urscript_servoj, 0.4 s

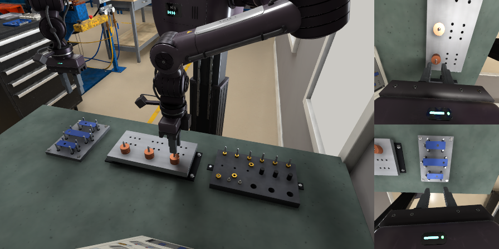R joints 119 62 -129 120 -73 5 124, 403 -284 182, 0 0 -100, 34 -94 0, 34. L joints 93 35 -113 110 -70 -5 88, 409 123 107, 0 0 -100, -97 -23 0, 24. Torso joints 835. Base. Camera 824 395 571, -69 -38 -61, -49 87 0
servoj([2.0779, 1.0829, -2.2457, 2.0922, -1.2684, 0.0902, 2.1686]) # right
rq_move(176) # right
servoj([1.6275, 0.6038, -1.9642, 1.9262, -1.2143, -0.0809, 1.5351]) # left
rq_move(200) # left
set_torso([0.835])
set_base([0.000, 0.000, 0.0000])

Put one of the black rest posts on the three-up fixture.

servoj([2.0816, 1.0850, -2.2436, 2.0948, -1.2719, 0.0929, 2.1696]) # right
servoj([1.6444, 0.7210, -1.9638, 2.0098, -1.2340, -0.0956, 1.5768]) # left
